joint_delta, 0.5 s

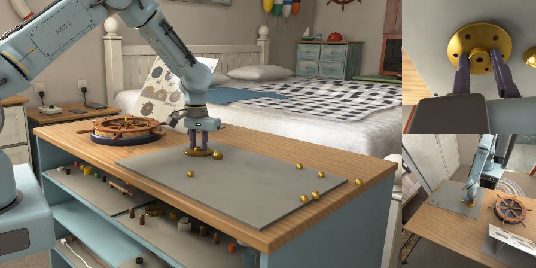R joints -19 49 -11 90 -1 50 -38, 619 115 30, 0 -1 -100, 45 -89 0, 27. Torso joints 505. Base. Camera 95 -767 332, 51 82 -25, 85 -52 1

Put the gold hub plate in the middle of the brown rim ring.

R498489498499494514499473 B500500500
